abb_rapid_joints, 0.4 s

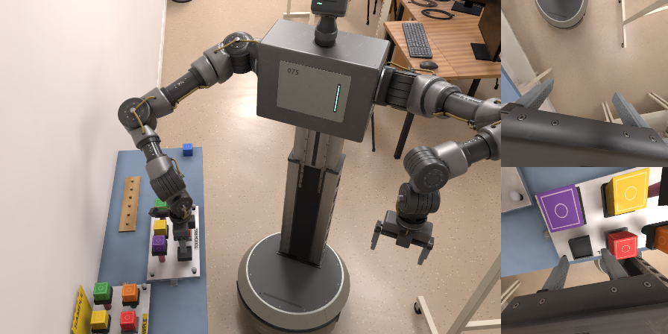R joints 69 39 -100 93 -68 -17 24, 481 -289 105, 1 0 -100, -88 -47 -1, 60. L joints 121 48 -125 117 -71 13 155, 465 352 371, 0 0 -100, 0 100 0, 110. Torso joints 930. Base. Camera 1271 253 1359, -67 -26 -70, -38 93 2
T_ROB_R: MoveAbsJ [69.3,38.6,-99.6,93.0,-67.7,-17.4,24.1], vmax, fine, tool0;
T_ROB_R: g_MoveTo 60.2;
T_ROB_L: MoveAbsJ [121.3,47.7,-125.3,117.0,-70.9,13.3,155.2], vmax, fine, tool0;
T_ROB_L: g_MoveTo 110.0;
Set_torso [930.1];
Set_base [0.0,0.0,0.0];

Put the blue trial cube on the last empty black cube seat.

T_ROB_R: MoveAbsJ [69.5,50.4,-98.9,112.6,-71.7,-21.1,31.5], vmax, fine, tool0;
T_ROB_R: g_MoveTo 54.2;
T_ROB_L: MoveAbsJ [121.3,47.7,-125.3,117.0,-70.8,13.3,155.1], vmax, fine, tool0;
Set_base [0.0,-0.1,0.0];
